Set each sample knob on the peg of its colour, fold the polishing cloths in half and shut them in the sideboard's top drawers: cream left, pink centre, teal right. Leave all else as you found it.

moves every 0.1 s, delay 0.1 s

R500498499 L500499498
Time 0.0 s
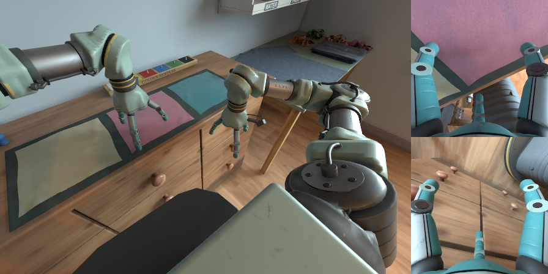C548 R522619356500600500419500441142t500418647i571541647m429541647e591568341 L446594346499600500581500559142t500582647i571459647m429459647e413528283 E464548

E509499
E532495
E565491
E598486
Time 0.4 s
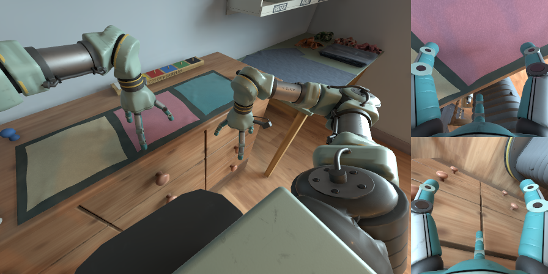C548 R531619354500600500415500447142t500418647i571541647m429541647e598568335 L454595349499600500585500553142t500582647i571459647m429459647e417528289 E467548

E624482
E637480
E636480
E621483
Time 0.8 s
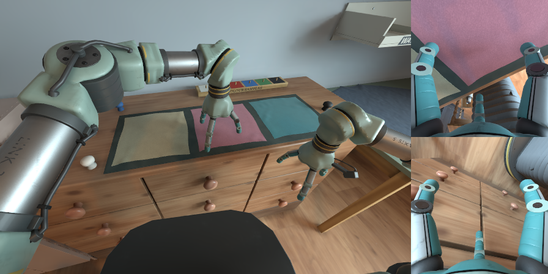C543 R586620322500600500400500495142t500418647i571541647m429541647e635569271 L517596354499600501600501505142t500582647i571459647m429459647e455530320 E497543

R499499499 E593487
E557492
hold
hold
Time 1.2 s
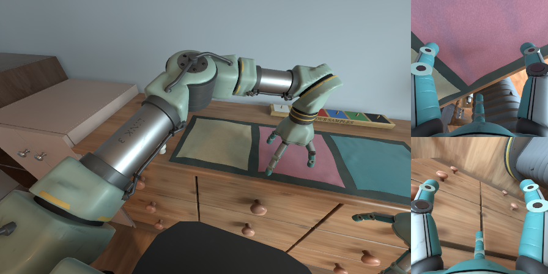C540 R613621281500600500406500533142t500418647i571541647m429541647e640570216 L561597338500600501594500467142t500582647i571459647m429459647e491531330 E519540

hold
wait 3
R498498498 L496494499500498500500
L493489499500496500500
R498498496 L488479498500491500500
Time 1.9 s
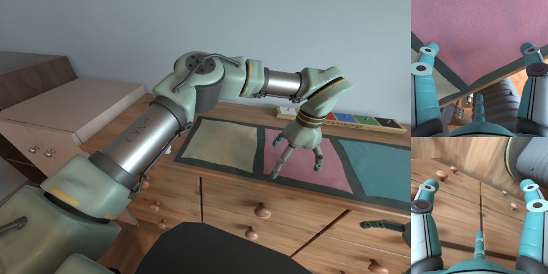C540 R614621279500600500406500535142t500418647i571541647m429541647e639570213 L563597336500600501594501465142t500582647i571459647m429459647e493531330 E520540

R498498494 L481471497500487499500
R497497492 L472465497500483499500
R496497491 L463464497500480500500
R496496491 L461471498500478500500
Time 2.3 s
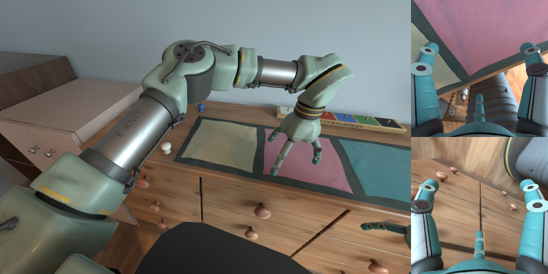C540 R614621277500600500406500535142t500418647i571541647m429541647e639570212 L559589336500600501597500477142t500582647i571459647m429459647e487525331 E520540

R496497491 L462479498500477500500
R496497491 L463488498500476500500
R497497491 L462492499500476500500
R497497490 L459495499500477501500
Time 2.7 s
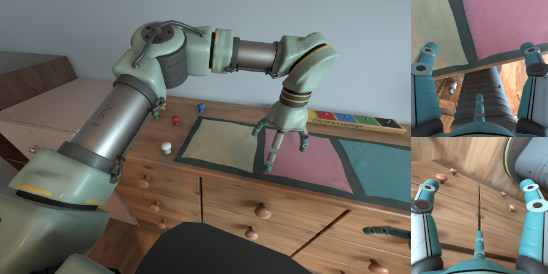C540 R613621275500600500406500535142t500418647i571541647m429541647e640568209 L547582336500600501600500502142t500582647i571459647m429459647e476519334 E520540

R496497490 L457497499500477500500
R495496490 L456498499500477500500
R496496491 L456498499500477500500
R497495491 L456499499499477500500
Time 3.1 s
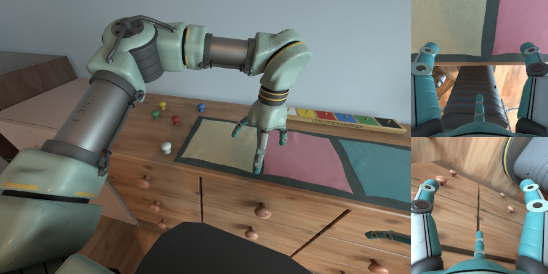C540 R612620272500600500406500535142t500418647i571541647m429541647e639567207 L534581336500600502596500528142t500582647i571459647m429459647e463518337 E520540

R497495492 L456499499499477501500
R497494492 L456499499499477501500
R497493492 L456499499500477501500
R497492492 L456499499500477500500
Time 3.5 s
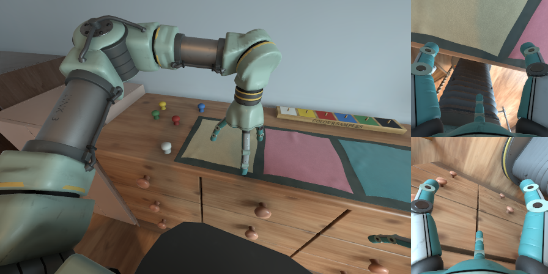C540 R611619269500600500406500535142t500418647i571541647m429541647e640565204 L521581336499600501585500552142t500582647i571459647m429459647e449519338 E520540

R498492493 L456499499500477500500
R498491494 L456499499500477500500
R498491495 L456499499500477500500
R498490496 L456499499500476500500
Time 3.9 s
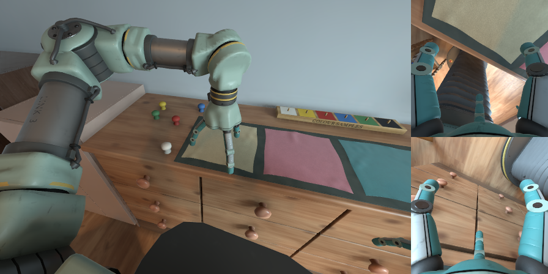C540 R611617267500600500406500535142t500418647i571541647m429541647e640564202 L507581336499600501569500572142t500582647i571459647m429459647e436520338 E520540

R498490496 L455499499500477500500
R499489497 L455499499500477501500
R499489497 L456499499500477501500
R500489498 L457499499500477500500
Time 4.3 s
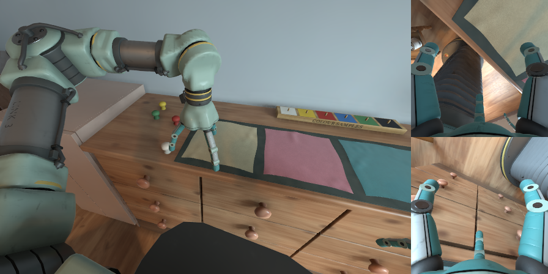C540 R611614266500600500406500535142t500418647i571541647m429541647e640562201 L493581336499600501548500588142t500582647i571459647m429459647e422521335 E520540

R500490499 L457499499500477500500
R500490500 L457499499500477500500
R499490500 L456499498499477500500
R499489500 L456499499500477500500
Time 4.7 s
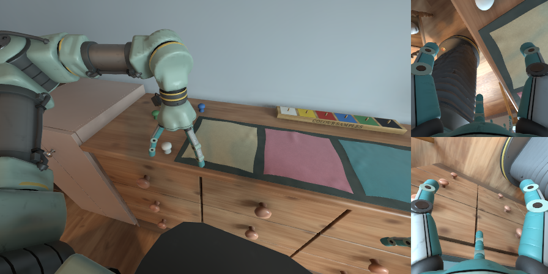C540 R611611266500600500406500535142t500418647i571541647m429541647e640561201 L479581336499600501524500597142t500582647i571459647m429459647e408524331 E520540

R499489499 L456499499500477500500
R500489499 L456499499500477501500
R500490499 L456499498500476501500
R500490499 L456499499500476501500
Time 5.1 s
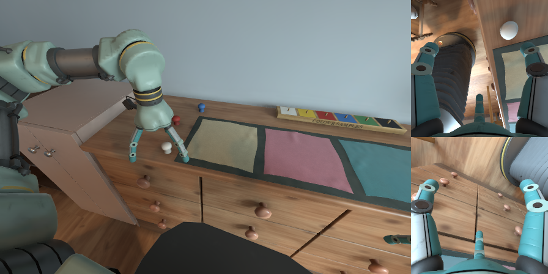C540 R611608266500600500406500535142t500418647i571541647m429541647e640561202 L465581336499600500498500600142t500582647i571459647m429459647e395528324 E520540

R500490500 L456500499500477500500
R500489500 L456499499500477500500
R500489500 L456499498500477500500
R501489500 L456499498500477500500
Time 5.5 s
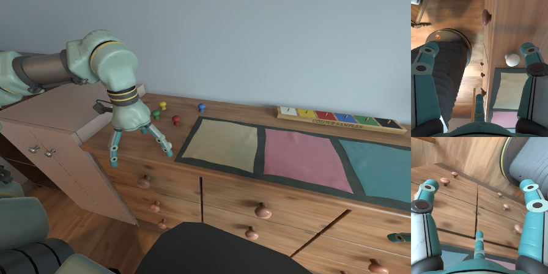C540 R612605266500600500406500535142t500418647i571541647m429541647e640561203 L451581337499600500472500596142t500582647i571459647m429459647e384533316 E520540

R501489499 L457499498500477500500
R501490499 L460499499500479501500
R500492499 L465499499500481501500
R500494500 L473499499500485501500
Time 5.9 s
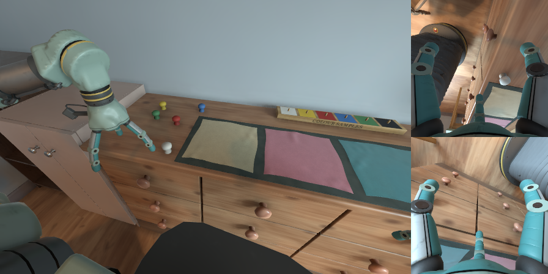C540 R612602266500600500406500535142t500418647i571541647m429541647e640560203 L437581337500600500448500586142t500582647i571459647m429459647e375539307 E520540

R500495500 L481499499500490500500
L489499499500494500500
R500498499
hold
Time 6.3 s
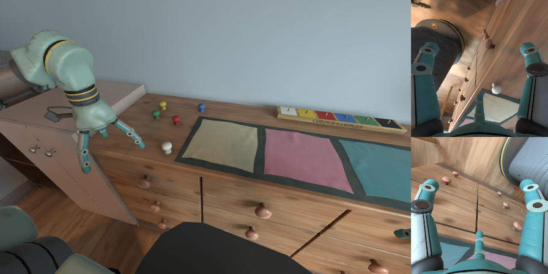C540 R612600266500600500406500535142t500418647i571541647m429541647e641560204 L430581337500600500437500578142t500582647i571459647m429459647e371542302 E520540

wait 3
L500498499
R500498498 L500497498
hold
hold
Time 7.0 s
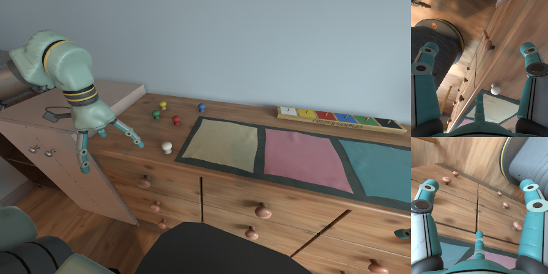C540 R612600266500600500406500535142t500418647i571541647m429541647e640560204 L429581337499600499436500577142t500582647i571459647m429459647e371542302 E520540

hold
L499499499
R499499499
hold
R499497499 L500497499
R500492499e500493501 L500492499e501490501
R500484499e500485501 L500484499e501482501
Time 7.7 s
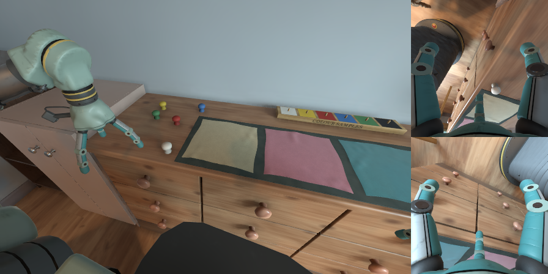C540 R612600266500600500406500535142t500418647i571541647m429541647e640560204 L429580336499600499436500577142t500582647i571459647m429459647e371542302 E520540

R500475499e500475501 L500475499e501472500
R500468499e500472502 L499468499e501469501
R499464499e501470503 L499463499e502467502
R499464499e500470503 L499464499e502468502
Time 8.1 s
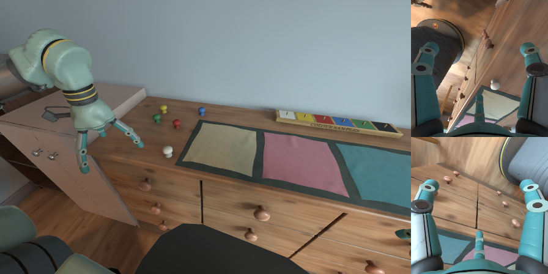C540 R612599266500600500406500535142t500418647i571541647m429541647e640560204 L429580336499600499436500577142t500582647i571459647m429459647e371542302 E520540

R500467499e500470502 L500467499e501468502
R500468499e500470502 L500468499e501469501
R500472499e500472501 L500471499e501471501
R500473499e500474501 L499472499e501472501
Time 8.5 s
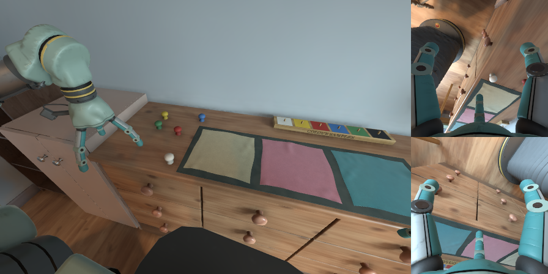C540 R612598266500600500406500535142t500418647i571541647m429541647e641559204 L429579336499600499436500577142t500582647i571459647m429459647e371541302 E520540

R500475499e500474501 L499475499e500473501
R499479499e500475500 L499479499e500475500
R499486499
L500493498
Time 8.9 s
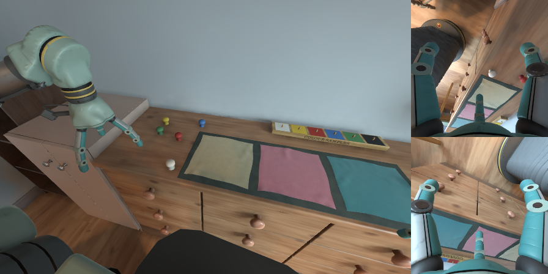C540 R612599266500600500406500535142t500418647i571541647m429541647e640560204 L429579336499600499436500577142t500582647i571459647m429459647e371541302 E520540

hold
hold
hold
hold
hold
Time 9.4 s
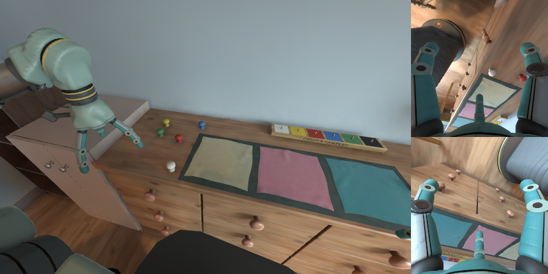C540 R612600266500600500406500535142t500418647i571541647m429541647e640559204 L429580336499600499436500577142t500582647i571459647m429459647e371542302 E520540

B502505501
B507516504
L497500501 B513528507
B518539510
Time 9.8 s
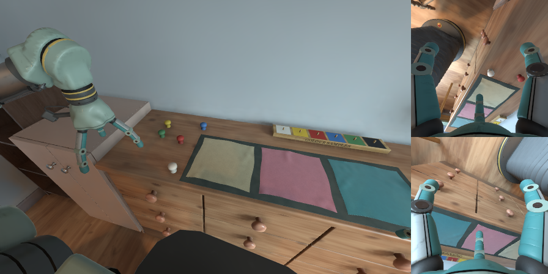C540 R611600267499600501406499535142t500418647i571541647m429541647e639559204 L429579337499600500436499577142t500582647i571459647m429459647e370542303 E520540

B521548512
B524554514
B525558515
B526559515
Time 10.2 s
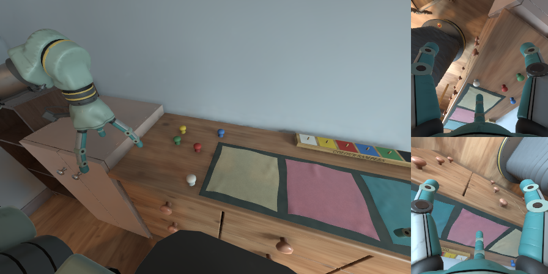C540 R612599266500600500406500535142t500418647i571541647m429541647e643560201 L429580337500600499436500577142t500582647i571459647m429459647e374542299 E520540

B525557514
B523552513
B520545512
B516536510
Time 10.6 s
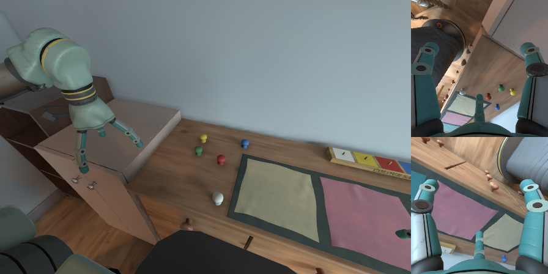C540 R612599266500600500406500535142t500418647i571541647m429541647e643559200 L429580336500600499436500577142t500582647i571459647m429459647e374542299 E520540

B511525506
B506513503
hold
hold
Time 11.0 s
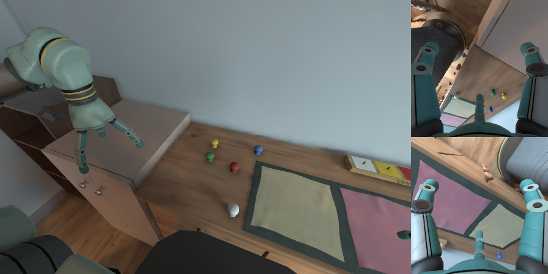C540 R613599265500600500406500535142t500418647i571541647m429541647e642559201 L430580335500600499436500577142t500582647i571459647m429459647e373541300 E520540

hold
hold
L497501502
hold
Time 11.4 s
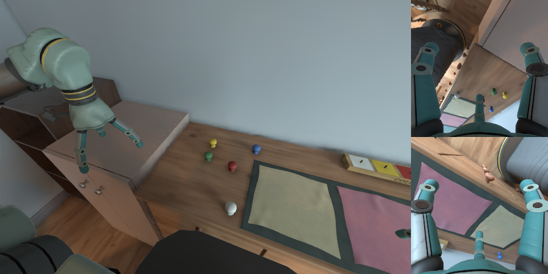C540 R612600266500600500406500535142t500418647i571541647m429541647e640559204 L429580336499600499436500577142t500582647i571459647m429459647e370542302 E520540

hold
hold
hold
hold
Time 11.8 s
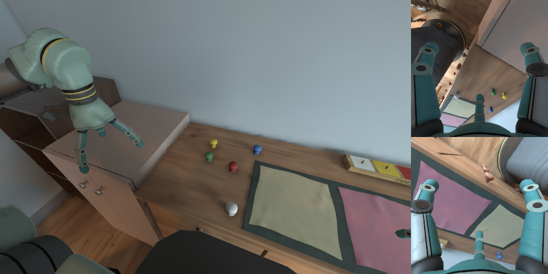C540 R612599266500600500406500535142t500418647i571541647m429541647e641559204 L429580336499600499436500577142t500582647i571459647m429459647e371542302 E520540

hold
hold
R495499502t500501500i499500500m501500500
R490499506501500500500t500503500i497499500m503499500
R481499514502499500500t500508503i489494504m511494504
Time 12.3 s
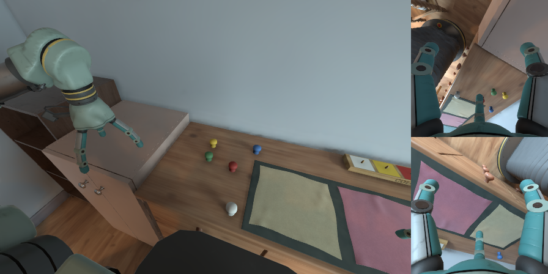C540 R612599266500600500406500535142t500418647i571541647m429541647e641559204 L429580336499600499436500577142t500582647i571459647m429459647e371542302 E520540

R472499522503499501500t500503500i498499500m502499500
R463499530504499501500t500504501i494496502m506496502
R456499535504499501500t500514502i482489503m518489503
R452499537504498501500t500502499i500500498m500500498
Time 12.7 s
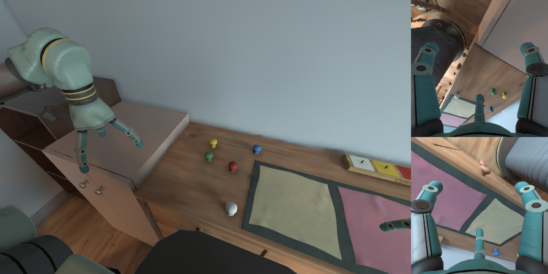C540 R604600273499600503406498534134t500424648i564537648m436537648e641563215 L429580336499600499436500577142t500582647i571459647m429459647e371542302 E520540

R450498538504498501500t500499498i504502497m496502497e490508570
R450498538505498501500t500497497i506504496m494504496e485505569
R450498539505498501500t500502499i500500498m500500498e482499567
R451499539505498501500t500506499i498499499m502499499e478500565
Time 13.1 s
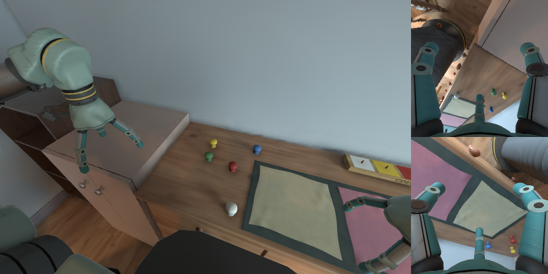C540 R589600285499600507405496532127t500428647i561536647m439535647e638567237 L429580336499600499436500577142t500582647i571459647m429459647e371542301 E520540

R451499539505498501500t500507500i496498500m504498500e474499563
R451499539505498502500t500505500i496497500m504497500e471496559
R451499538505498502500t500506500i496497500m504497500
R451499538505499502500t500504500i496497500m504497500
